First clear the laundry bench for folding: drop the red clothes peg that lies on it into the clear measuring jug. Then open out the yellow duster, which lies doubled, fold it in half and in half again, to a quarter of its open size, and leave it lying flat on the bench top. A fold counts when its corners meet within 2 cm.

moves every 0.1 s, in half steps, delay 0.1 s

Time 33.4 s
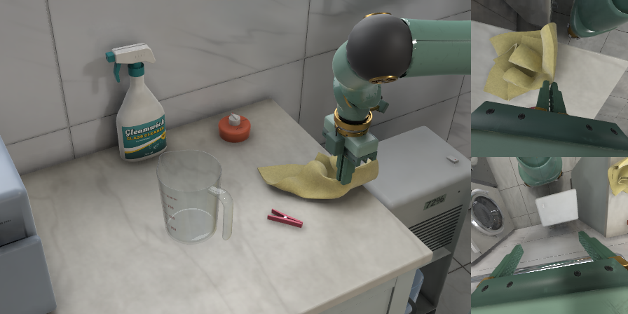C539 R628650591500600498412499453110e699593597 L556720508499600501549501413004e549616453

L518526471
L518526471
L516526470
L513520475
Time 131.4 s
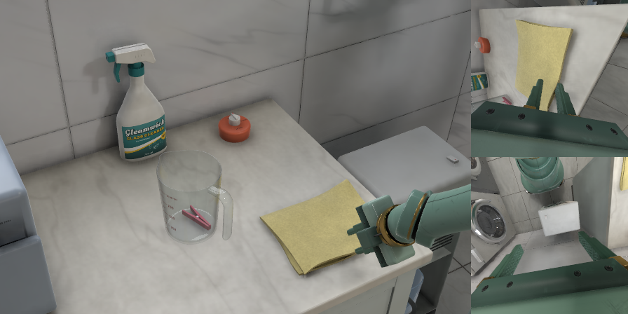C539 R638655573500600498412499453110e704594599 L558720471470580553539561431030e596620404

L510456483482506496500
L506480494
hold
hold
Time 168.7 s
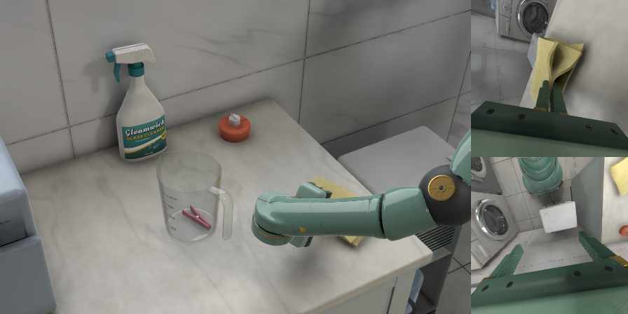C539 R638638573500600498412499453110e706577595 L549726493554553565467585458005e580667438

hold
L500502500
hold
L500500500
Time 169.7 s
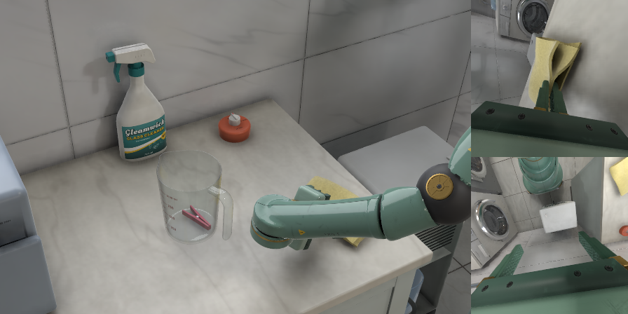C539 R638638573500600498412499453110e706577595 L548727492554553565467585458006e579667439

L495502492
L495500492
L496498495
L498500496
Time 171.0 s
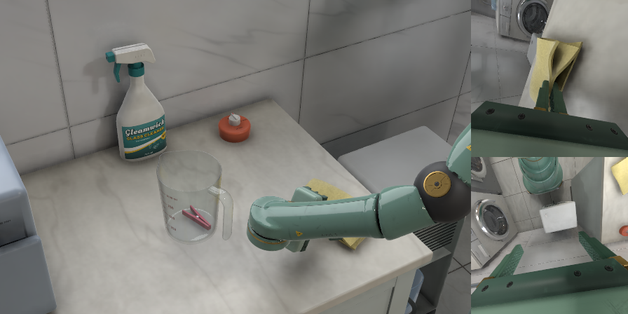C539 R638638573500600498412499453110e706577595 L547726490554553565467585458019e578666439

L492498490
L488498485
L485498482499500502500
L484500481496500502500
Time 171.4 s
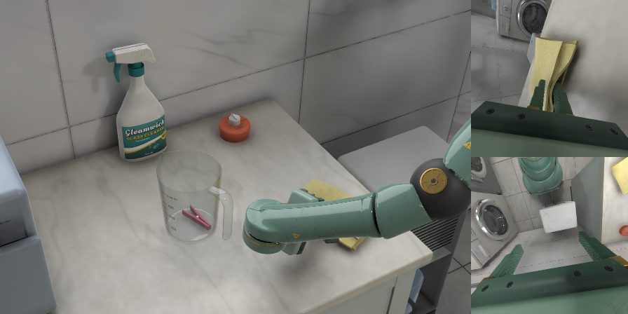C539 R638638573500600498412499453110e706577595 L544726487554554565466584458019e576665440

L484498481495500504505
L485494482491500506500
L487490483489500510497
L488482485487500510500
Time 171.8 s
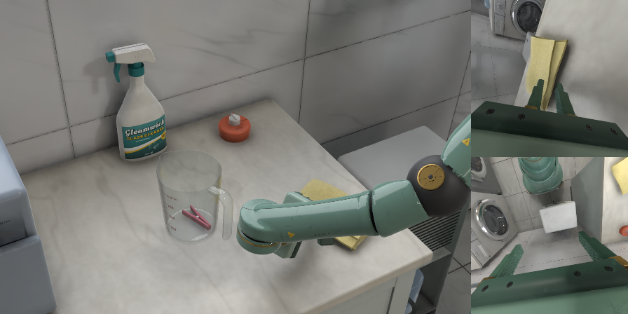C539 R638638573500600498412499453110e706577595 L541725483551560562462580453021e575662437

L496474488483500513500
L502466492481500516500
L512464496479500520500
L519462500477500521495
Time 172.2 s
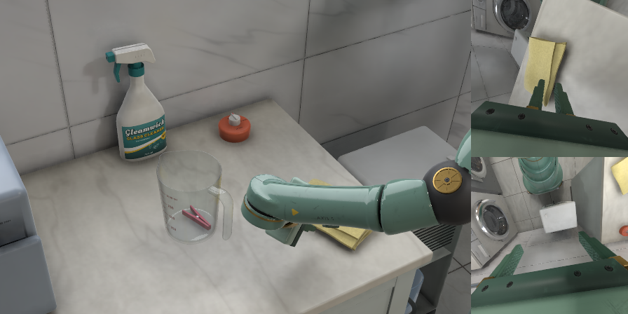C539 R638638573501600498412499453110e706577595 L542719482543574551454567442021e579656426

L527464505476500520500
L531468510477502519497
L533476511477502519500
L535482512479500520500e511482479
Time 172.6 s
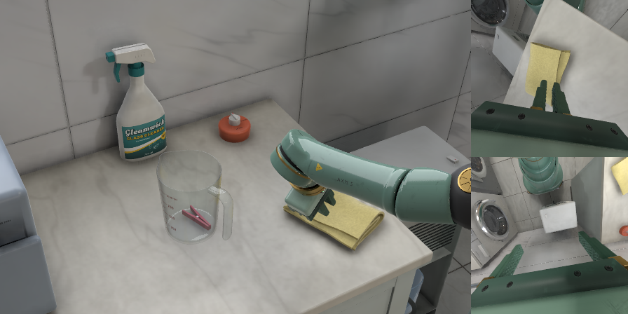C539 R638638573501600498412499453110e706577595 L549712484530588536444547431013e582649418

L533486511479500520500e507486485
L531490510480500518500
L524494507484500514500
L517498506490500508503
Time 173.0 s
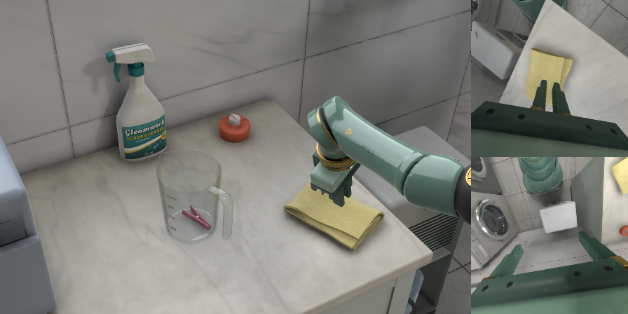C539 R638637573500600498412499453110e706577595 L555710487517596522439528426013e582646415

L510498504493500503500
L502498501497502501494
L500500500
hold
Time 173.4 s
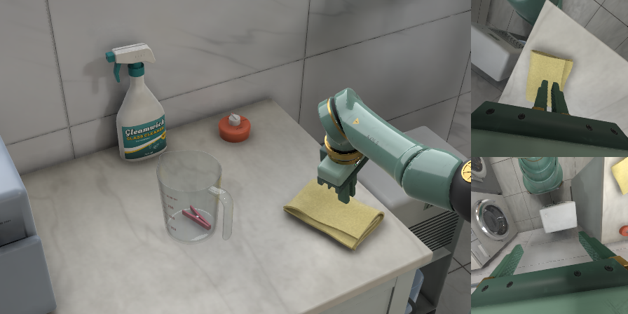C539 R638638573500600498412499453110e706577595 L556711487516597519438525425009e581645416

hold
hold
L505500503502506501500
L510500506501514503503
L515500509500524504500
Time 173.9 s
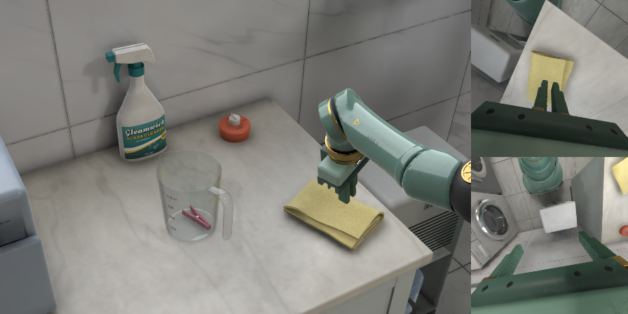C539 R638638573500600498412499453110e706577595 L557711488516597519435525429012e581645416

L516500512499532506500
L515500514500534507500
L518500513500534507504
L516502512500534507500
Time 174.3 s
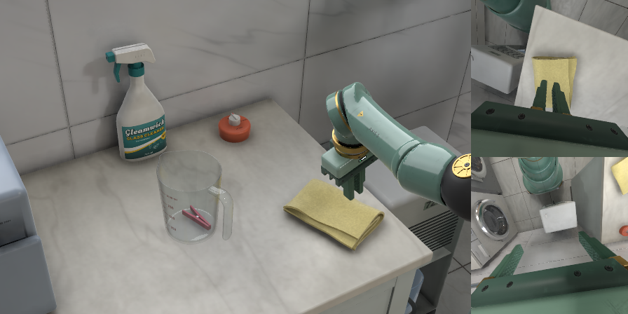C539 R638638573500600498412499453110e706577595 L560711490515598515420521444016e579644417

L516502512500534507500
L514504511500532507500
L514504511500532507503e493506512
L514504511499534506500e490506513
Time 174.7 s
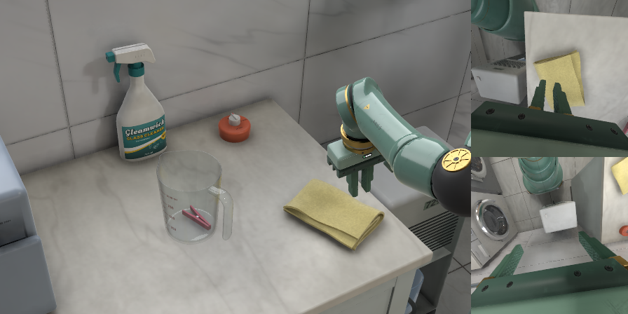C539 R638637573500600498412499453110e706577595 L564712492513599511406516470019e576644420

L514504511499534506500
L514506511500534507500
L514506511501534506504
L513506510501534506500
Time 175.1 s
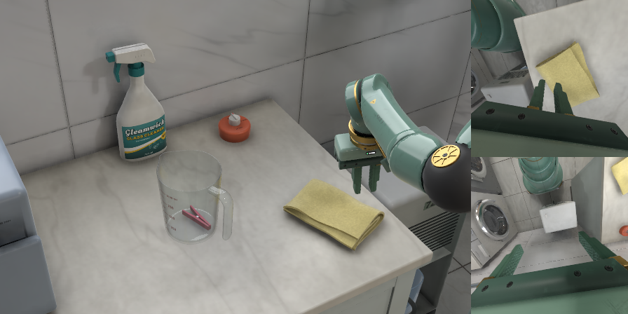C539 R638638573500600498412499453110e706577595 L567714494511599507401511495023e574645422

L511506509500534507500
L511508509500532507500
L513508510500534507503
L514508508500534507500e498510511
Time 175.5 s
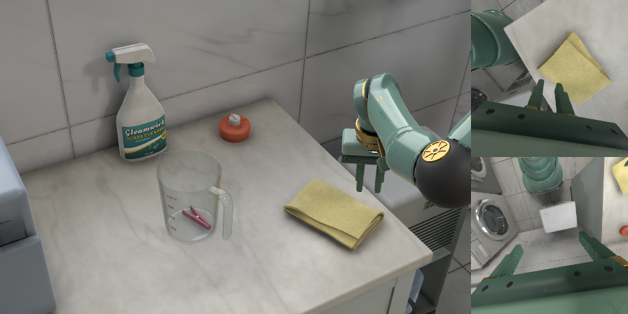C539 R638638573500600498412499453110e706577595 L569716495507600505402506521026e572645425

L510510506500534507500e501512510
L510514506499534506500e497510512
L510518506497532505503e496512514
L509522505496532502500e499518513
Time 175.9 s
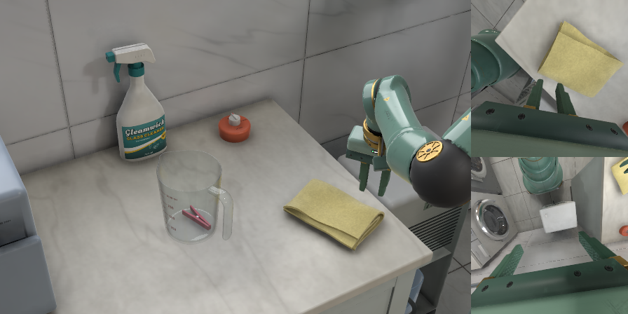C539 R638637573500600498412499453110e706577595 L570719496503600502411502545029e571648428

L507526504496534502500
L507524504498526503500
L505518503498518503500
L501516498499510502500
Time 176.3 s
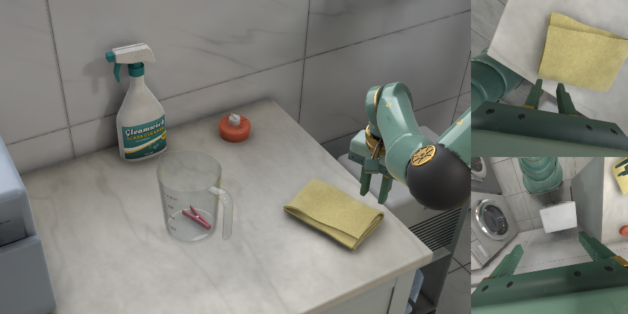C539 R638637573500600498412499453110e706577595 L571724497501600499422501562029e572652430

L497516493500504500504
L495514492
L494512491502498501497
L494510491
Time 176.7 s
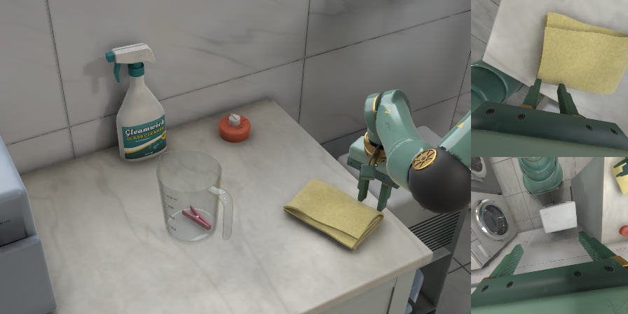C539 R638638573500600498412499453110e706577595 L570728496501600500423501563033e573653429

L494510491500500500500
L492510490
L492510490
L494506491
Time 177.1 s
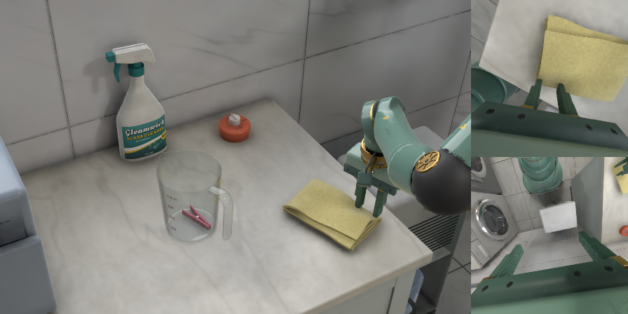C539 R638638573500600498412499453110e706577595 L568730494501600500423501563030e573653429

L495502492
hold
hold
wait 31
L498496499
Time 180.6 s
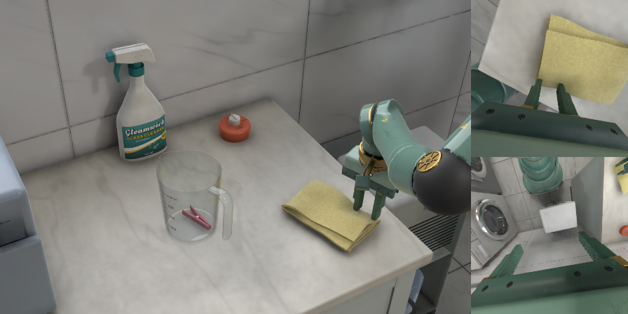C539 R638638573500600498412499453110e706577595 L568730493501600500423501563030e573652428

L496490495
L496486495
L496482495
L496476495e495482492
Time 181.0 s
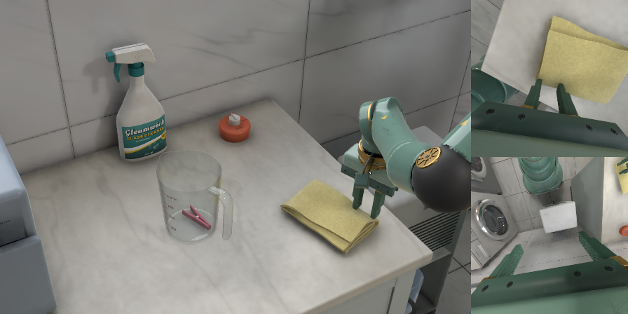C539 R638638573500600498412499453110e706577595 L567727492501600500423501563030e572649427

L497472493500498500497
L496476495501492498503
L494484494501486498500
L491482495502476497495
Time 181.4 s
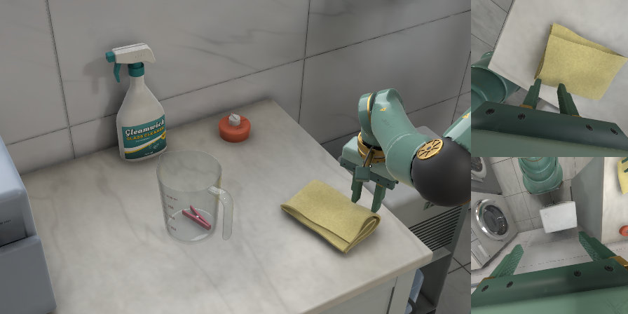C539 R638638573500600498412499453110e706577595 L566722491502600500419501559033e571645425

L490478494502468497494
L489478491502466497500
L489482491502466497500
L489488491503466495500
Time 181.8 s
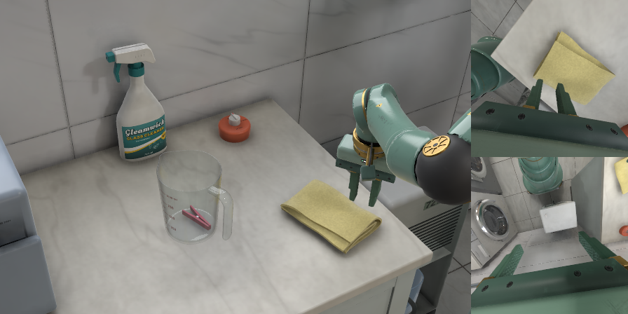C539 R638638573500600498412499453110e706577595 L564718489504600503407503537027e572642422

L491492492501468494500e513506490
L491496492500466493503
L489496491500466493497
L489496491501466494500
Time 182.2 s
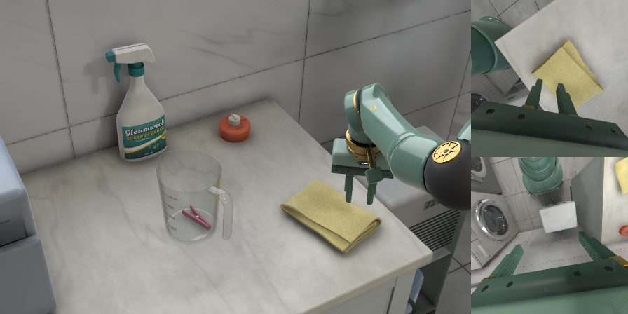C539 R638638573500600498412499453110e706577595 L562717488508600506401507512026e574642420

L491496492501466494500
L491496492500466493500
L490496494499468494500
L490496494500468493500
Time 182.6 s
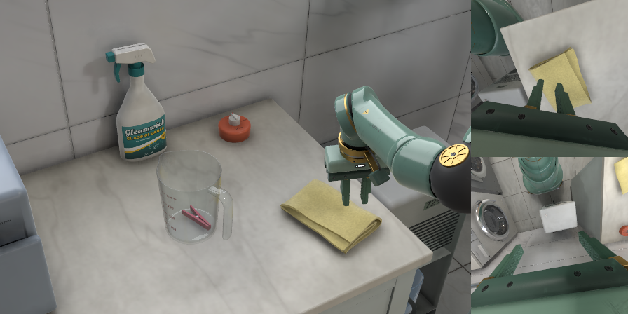C539 R638638573500600498412499453110e706577595 L560716487511599508402512486024e576642419

L490496494500466493497
L491498492500466493507
L491498492501466494500
L491498492501466494500
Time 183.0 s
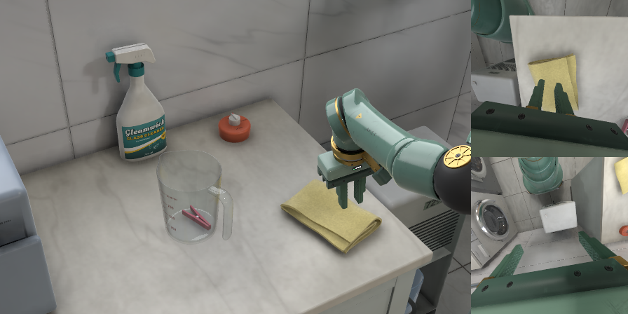C539 R638638573500600498412499453110e706577595 L558715486514598512409518461021e577642418

L493498493500468493500
L493498493500468493500e508504495
L490498494500466493497e510508495
L491498495500466493507
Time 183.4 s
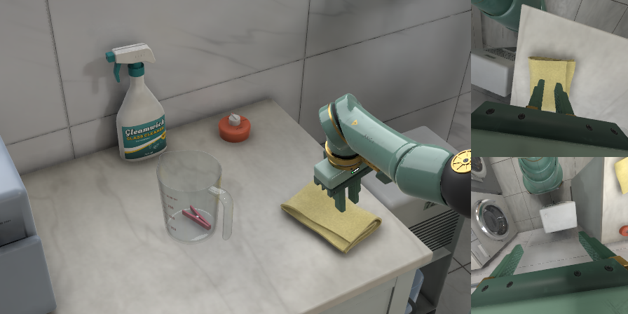C539 R638638573500600498412499453110e706577595 L556715486516597516423522440020e579643417

L493498493500468496500
L494498494500474496500
L496500495500482496500
L497500498499490497500
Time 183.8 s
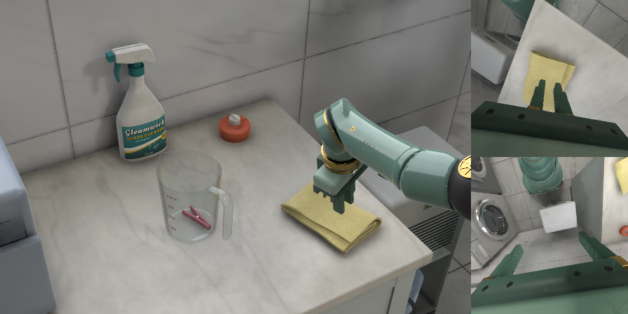C539 R638637573500600498412499453110e706577595 L555714485516597519437525427018e580643416

hold
hold
hold
L503502499503502507500
L504506500507504511505
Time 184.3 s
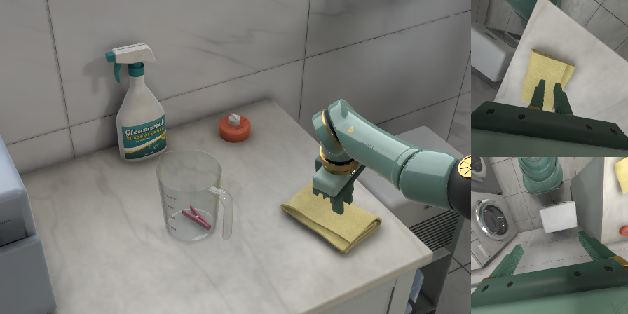C539 R638638573500600498412499453110e706577595 L554714485515597520439525425018e581644415

L505508503512504519500
L505508503514504523500
L505510503515506526500
L505510503515506526500
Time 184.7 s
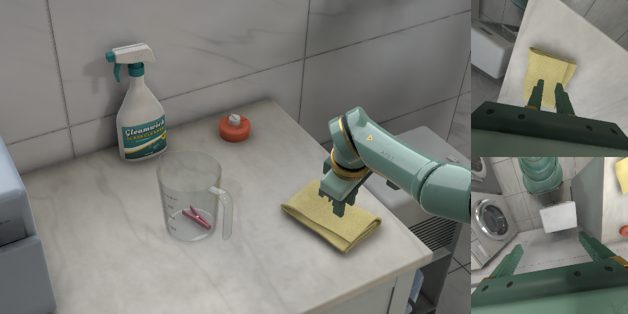C539 R638637573500600498412499453110e706577595 L556717485502596528433522429023e593650411

L507508504515506526500
L507508504515506526506
L505510503515506526500
L505510503515506526500
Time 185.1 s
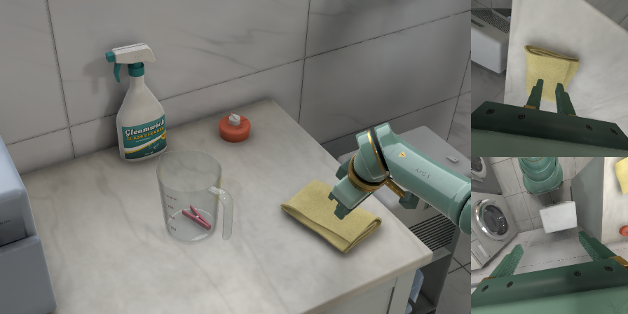C539 R638638573500600498412499453110e706577595 L557719486488592537426517434029e604655410

L507508504517504527500
L507506504517504527500e575522504
L507506504515506526500e567518506
L506506501514506523500e556510504
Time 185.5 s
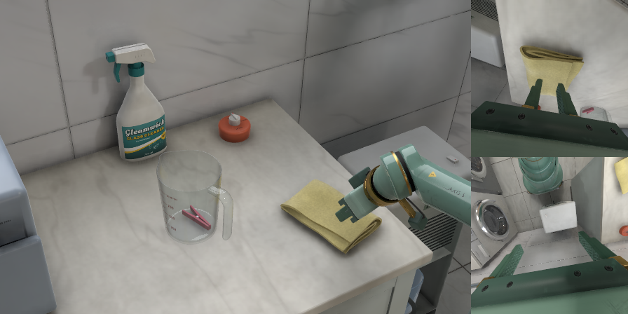C539 R638638573500600498412499453110e706577595 L559722487470582549421508440029e623661410

L506506501512504519500
L504504500509504515500
L502502501
hold
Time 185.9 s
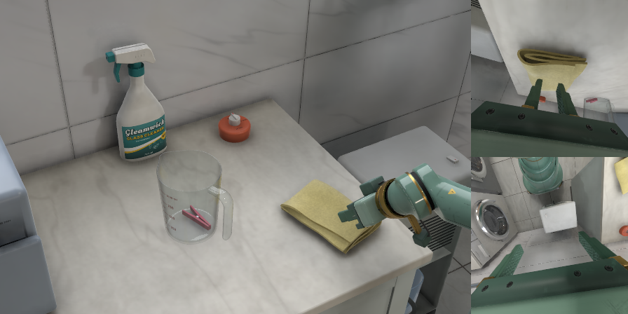C539 R638637573500600498412499453110e706577595 L560724487462573557418502443029e629661410

hold
hold
L502498497498498496508
L503496495494496491523
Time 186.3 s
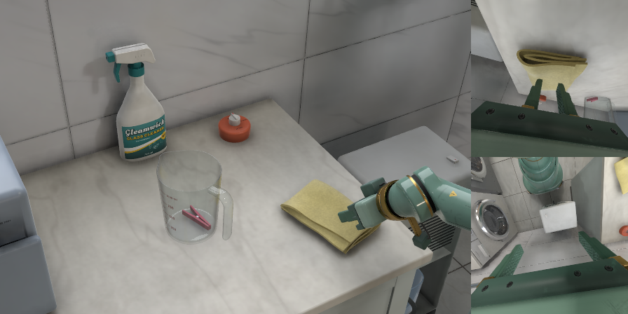C539 R638638573500600498412499453110e706577595 L560724487463574556418502442037e629661410

L503496495488494485500
L504496493481492481515
L502498492480490479500
L502498492482490480515
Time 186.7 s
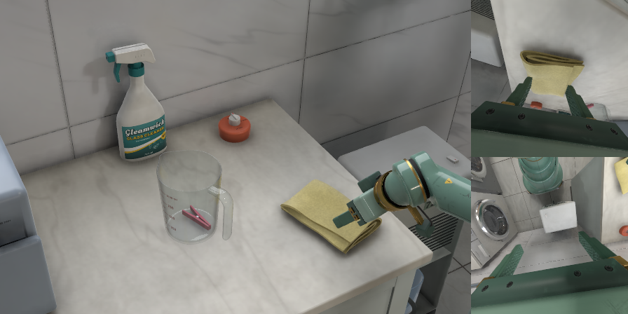C539 R638638573500600498412499453110e706577595 L560723486470584545422506437067e624662411

L502500492482492480500
L502502492480492479514
L503502495480494479500
L503504495482496480509
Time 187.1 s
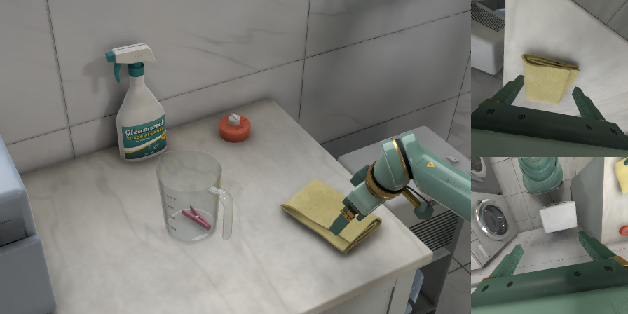C539 R638638573500600498412499453110e706577595 L561722484482593531428509432096e612661412

L501508494483498478500e442492511
L501514494484502476505
L503516495487502480500
L502512497492502486500
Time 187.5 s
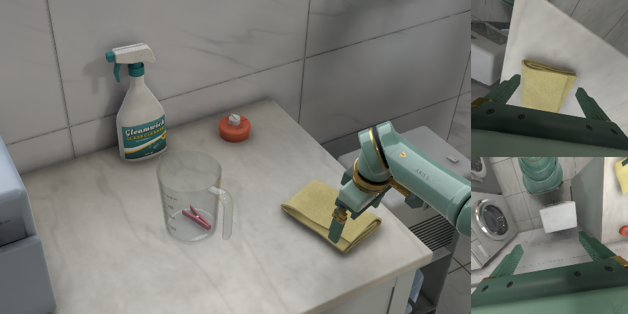C539 R638638573500600498412499453110e706577595 L561725483497598520429512430110e600659414

L501514498496502491500
L500518500500500496500
L500518500
L501516498
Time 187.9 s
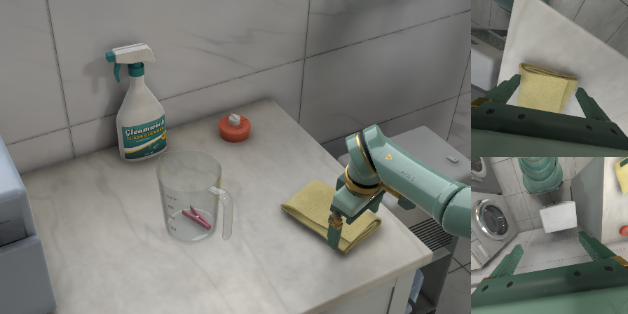C539 R638638573500600498412499453110e706577595 L561728483502598519430515430110e599660416

L502512501498500503500
L501508503496500507500
L502506501494500506500
L501504498494500506500
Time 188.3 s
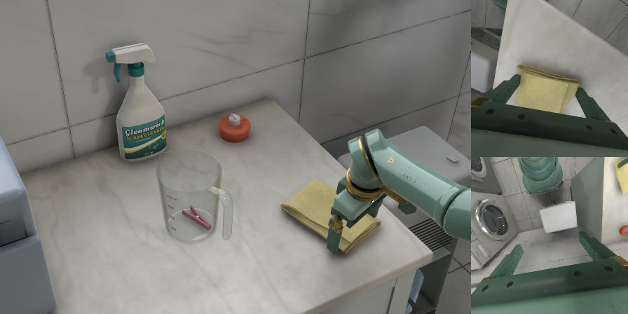C539 R638638573500600498412499453110e706577595 L561731484499599516429510430110e599662417

hold
hold
hold
L502500501500500500495
hold
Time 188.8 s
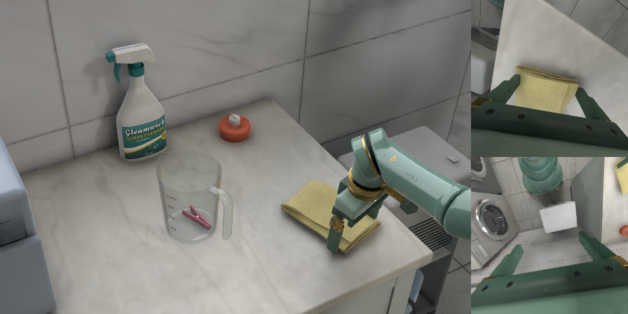C539 R638638573500600498412499453110e706577595 L561731483497599515429508430110e599662417

L500500500
hold
L500500500500500500494
hold
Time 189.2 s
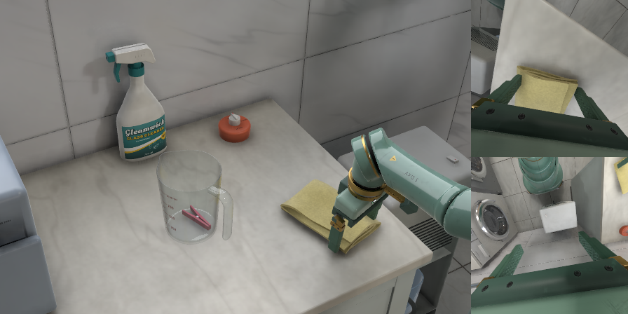C539 R638638573500600498412499453110e706577595 L561731484497599515429508430099e599662417

hold
hold
L500500500500500500496
hold
hold
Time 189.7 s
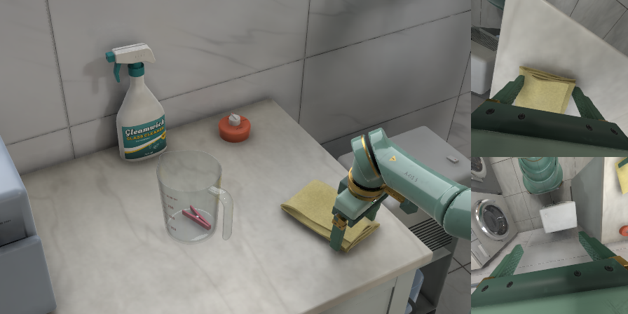C539 R638638573500600498412499453110e706577595 L561731484497599515429509430095e599662417

hold
L500500500499500502495
hold
L501500498500500500500
hold
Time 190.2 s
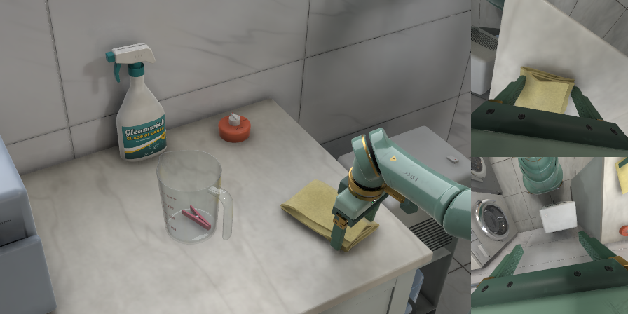C539 R638638573500600498412499453110e706577595 L561731484497599515429508430090e599662417

L500500500500500500495
L500502500
hold
hold
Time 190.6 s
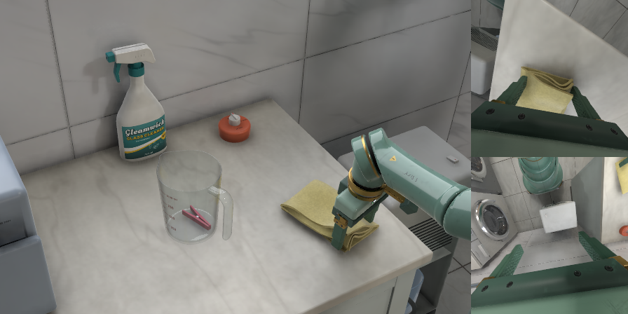C539 R638638573500600498412499453110e706577595 L561731484497599515429508430085e599662417

hold
hold
L499500497500500500505
L498500496500500500510
L496500495
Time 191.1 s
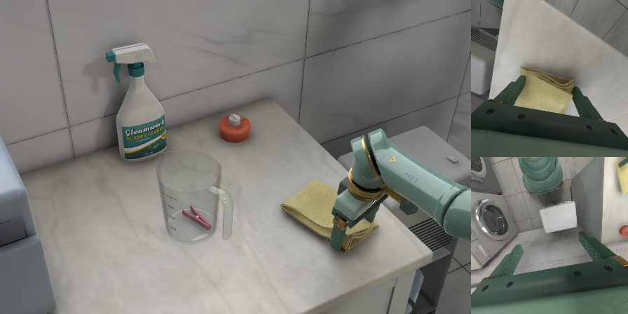C539 R638638573500600498412499453110e706577595 L561731483497599515429508430095e599662417

L496500495500500500505
L496500495
L496500495499500502505
hold
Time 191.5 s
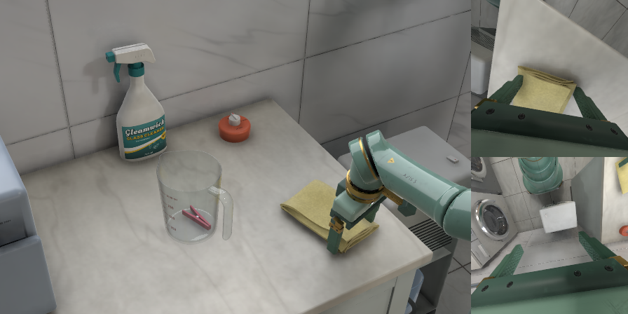C539 R638638573500600498412499453110e706577595 L560731482497599515429508430106e599661416

L498500496500500500504
L496500495
L495498497
L497496498
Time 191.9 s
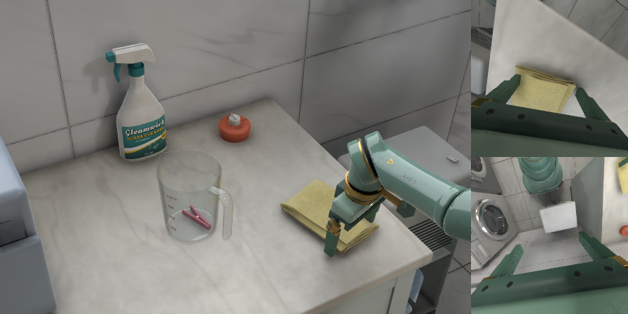C539 R638638573500600498412499453110e706577595 L559731482497599515429508430110e599661416

L499494497
L499492497
L498490499
L498490499
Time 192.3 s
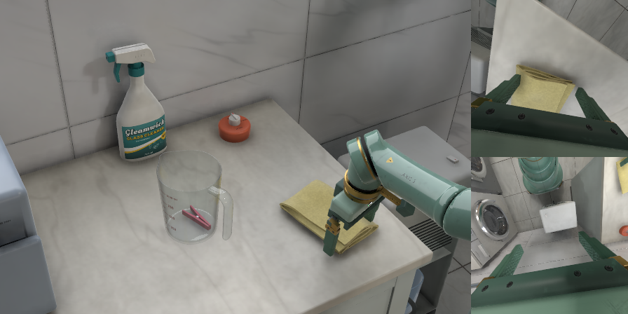C539 R638638573500600498412499453110e706577595 L559730481497599515429508430110e598660416

L498488499
L498486499e501498498
L498486499
L499488502504500505500
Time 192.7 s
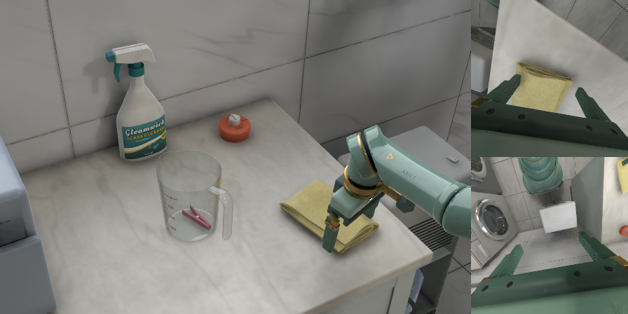C539 R638637573500600498412499453110e706577595 L558727481497599515429508430110e598659415

L499488502508498510500
L497486505516498517500
L496484507520498521500
L496480507519498523500
